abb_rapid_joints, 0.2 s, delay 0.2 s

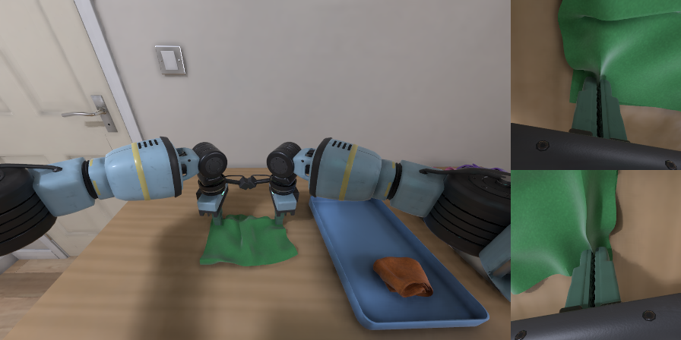R joints 128 16 -96 73 94 -85 -39, 608 -71 781, 0 0 -100, 99 12 0, 2. L joints 131 22 -100 78 96 -84 -42, 604 112 781, 0 0 -100, -99 13 0, 2. Torso joints 263. Base. Head 0 32. Camera 247 0 1184, 85 0 -53, 0 -100 0
T_ROB_R: MoveAbsJ [128.5,15.7,-96.1,73.4,94.0,-85.4,-39.4], vmax, fine, tool0;
T_ROB_R: g_MoveTo 2.2;
T_ROB_L: MoveAbsJ [130.9,21.6,-99.6,78.1,96.3,-83.6,-41.6], vmax, fine, tool0;
T_ROB_L: g_MoveTo 2.0;
Set_torso [262.6];
Set_base [0.0,0.0,0.0];
Set_head [0.0,32.0];

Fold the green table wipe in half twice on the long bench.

T_ROB_R: MoveAbsJ [133.2,17.9,-95.3,77.3,97.5,-88.6,-34.8], vmax, fine, tool0;
T_ROB_R: g_MoveTo 0.5;
T_ROB_L: MoveAbsJ [136.2,23.8,-99.5,81.7,100.0,-86.3,-36.8], vmax, fine, tool0;
T_ROB_L: g_MoveTo 0.6;
Set_torso [259.1];
Set_base [-0.1,0.1,0.0];
